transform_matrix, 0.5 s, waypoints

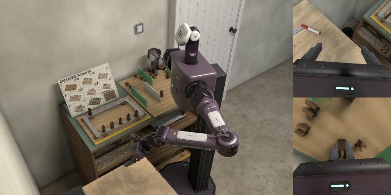R 25 -784 38, 0 0 -100, 46 89 0, 16. L 473 272 266, 56 -32 -77, -50 -87 0, 110. Base. Camera 599 1207 1425, -18 -76 -63, -97 25 -2
right matrix: -0.888 0.460 0.002 0.025 0.460 0.888 -0.003 -0.784 -0.003 -0.002 -1.000 0.038; gripper: 0.016
left matrix: 0.664 -0.500 0.556 0.473 -0.383 -0.866 -0.322 0.272 0.643 0.001 -0.766 0.266; gripper: 0.110
base: 0.000 0.000 0.000

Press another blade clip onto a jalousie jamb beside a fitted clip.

right matrix: -0.888 0.460 0.003 0.025 0.460 0.888 -0.004 -0.784 -0.004 -0.002 -1.000 0.115; gripper: 0.000
left matrix: 0.664 -0.500 0.556 0.473 -0.382 -0.866 -0.323 0.272 0.643 0.002 -0.766 0.266
